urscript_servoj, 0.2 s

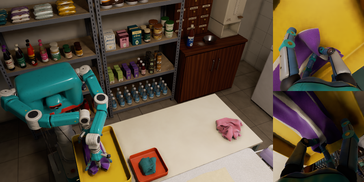R joints 96 0 -75 54 90 -86 -100, 454 120 87, 0 3 -100, -99 14 0, 2, tips 0 -6 121, 75 0 122, 0 9 121, -76 0 121. L joints 84 18 -70 41 -103 76 32, 643 98 41, 19 -3 -98, 97 -14 20, 2, tips 0 7 124, 75 0 122, 0 -8 122, -83 0 119. Torso joints 404. Base. Camera 1453 -70 1307, -67 37 -64, 50 87 -2
servoj([1.6816, 0.0002, -1.3021, 0.9391, 1.5787, -1.5001, -1.7401]) # right
rq_move(252) # right
set_thumb([0.000, -0.006, 0.121]) # right
set_index([0.075, 0.000, 0.122]) # right
set_middle([0.000, 0.009, 0.121]) # right
set_ring([-0.076, 0.000, 0.121]) # right
servoj([1.4621, 0.3114, -1.2169, 0.7199, -1.8009, 1.3268, 0.5500]) # left
rq_move(252) # left
set_thumb([0.000, 0.007, 0.124]) # left
set_index([0.075, 0.000, 0.122]) # left
set_middle([0.000, -0.008, 0.122]) # left
set_ring([-0.083, 0.000, 0.119]) # left
set_torso([0.404])
set_base([0.000, 0.000, 0.0000])

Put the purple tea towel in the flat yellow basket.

servoj([1.6607, 0.0045, -1.3106, 0.9634, 1.5619, -1.4779, -1.7252]) # right
rq_move(254) # right
set_thumb([0.000, 0.002, 0.116]) # right
set_middle([0.000, -0.003, 0.114]) # right
set_ring([-0.075, 0.000, 0.122]) # right
servoj([1.4614, 0.2916, -1.2212, 0.6834, -1.8067, 1.3098, 0.5340]) # left
rq_move(255) # left
set_thumb([0.000, -0.002, 0.119]) # left
set_middle([0.000, 0.004, 0.116]) # left
set_ring([-0.084, 0.000, 0.118]) # left
